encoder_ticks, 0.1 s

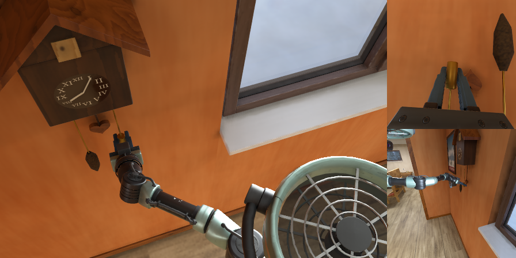R joints 56 80 -88 56 25 -52 70, 692 -410 1404, 60 -64 -49, 73 68 0, 21. Torso joints 980. Camera 262 14 2452, 21 -45 -87, -90 -44 1
2687,2954,1051,2690,2334,1461,2839,21,980

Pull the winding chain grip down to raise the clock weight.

2666,2916,1036,2643,2303,1502,2864,0,979
